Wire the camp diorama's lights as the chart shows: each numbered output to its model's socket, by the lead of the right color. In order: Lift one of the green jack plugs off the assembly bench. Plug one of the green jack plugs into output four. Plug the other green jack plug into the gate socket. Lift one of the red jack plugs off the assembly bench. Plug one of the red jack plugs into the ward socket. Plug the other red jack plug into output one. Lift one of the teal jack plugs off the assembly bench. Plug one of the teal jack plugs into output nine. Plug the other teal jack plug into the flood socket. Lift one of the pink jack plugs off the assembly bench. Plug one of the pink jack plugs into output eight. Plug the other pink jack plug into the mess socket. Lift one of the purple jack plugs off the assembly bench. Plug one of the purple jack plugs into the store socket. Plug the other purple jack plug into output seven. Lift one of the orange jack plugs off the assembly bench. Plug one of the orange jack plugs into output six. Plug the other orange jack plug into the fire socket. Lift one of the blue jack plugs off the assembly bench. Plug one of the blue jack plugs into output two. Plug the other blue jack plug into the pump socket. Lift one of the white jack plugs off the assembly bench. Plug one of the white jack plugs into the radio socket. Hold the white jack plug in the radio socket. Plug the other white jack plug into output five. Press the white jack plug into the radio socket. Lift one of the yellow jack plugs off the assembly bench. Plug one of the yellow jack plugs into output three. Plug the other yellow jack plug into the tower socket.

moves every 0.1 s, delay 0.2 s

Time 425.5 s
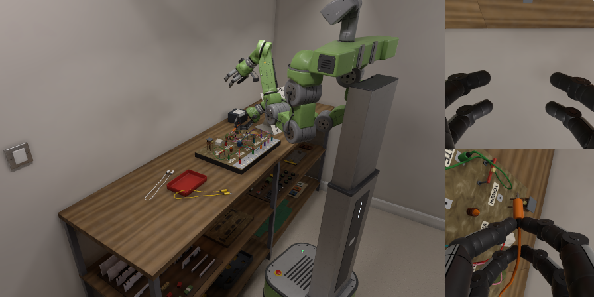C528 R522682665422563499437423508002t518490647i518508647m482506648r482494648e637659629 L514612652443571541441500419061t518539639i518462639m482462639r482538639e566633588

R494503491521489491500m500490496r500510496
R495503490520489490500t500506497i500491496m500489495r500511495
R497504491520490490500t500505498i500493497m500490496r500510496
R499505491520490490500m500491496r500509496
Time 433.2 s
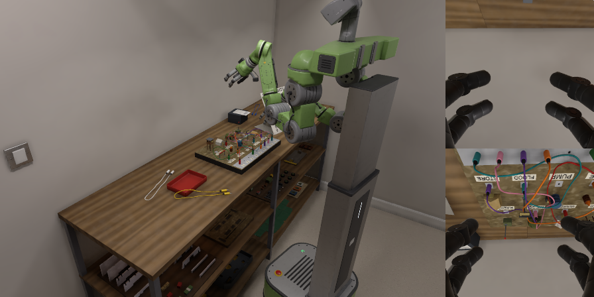C528 R569674681454582535440501420089t519447647i518553647m482553646r482447646e654656619 L514612651443571541441500419061t518539639i518462639m482462639r482538639e566633588

hold
B500498501
B500493504
B500486508
B501479512
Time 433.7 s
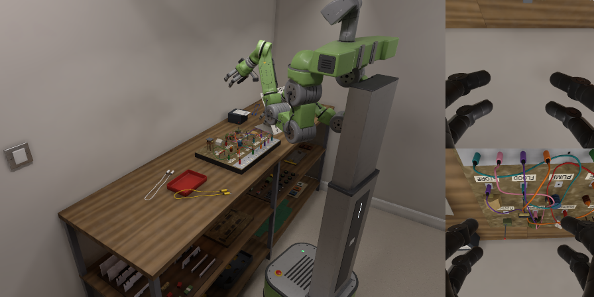C528 R569674681454582535440501420089t519447647i518553647m482553646r482447646e654656620 L514612651443571541441500419061t518539639i518462639m482462639r482538639e567633588

B501472515
B501465519
B502459523
B503453526
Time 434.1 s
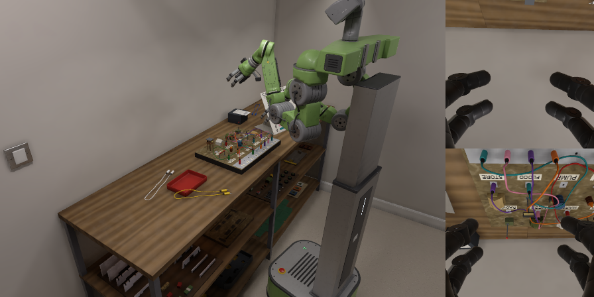C528 R571674685453582533444501417089t519447647i518553647m482553646r482447646e659656626 L518612654442571539444500417061t518539639i518462639m482462639r482538639e572633592

B502449528
B502444531
B503441533
B504438535
